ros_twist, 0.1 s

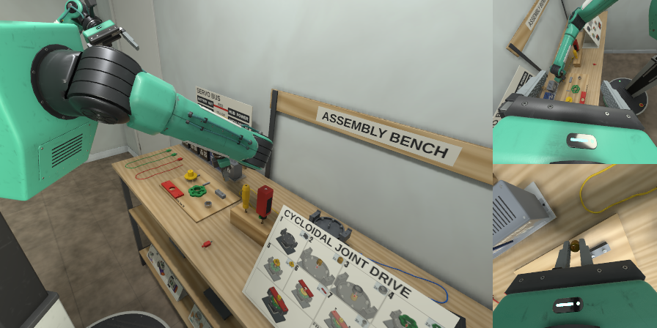R 617 -349 72, 9 -15 -98, -86 -50 -1, 18. L 525 6 602, -25 -78 -57, -77 51 -37, 110. Base. Camera -357 -576 721, 86 12 -50, 16 -99 4

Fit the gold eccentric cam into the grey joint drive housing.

right_twist: {linear: {x: -0.055, y: -0.226, z: 0.055}, angular: {x: 0.00, y: 0.00, z: 0.39}}
right_gripper: {position: 0.009}
left_twist: {linear: {x: 0.000, y: 0.000, z: 0.000}, angular: {x: 0.00, y: 0.00, z: 0.00}}
left_gripper: {position: 0.110}
cmd_vel: {linear: {x: 0.000, y: 0.000}, angular: {z: 0.00}}
